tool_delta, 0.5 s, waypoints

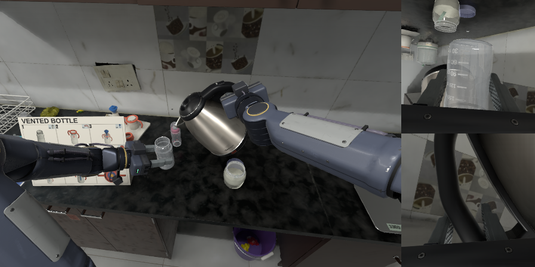R 103 296 514, -11 20 97, -91 37 -17, 36. L -121 498 426, 82 38 43, -47 0 88, 56. Base. Head 7 43. Camera 738, 0 68 73, 100 0 0

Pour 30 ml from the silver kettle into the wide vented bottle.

R467522491501498486465 L500500500499500499490 B500500500
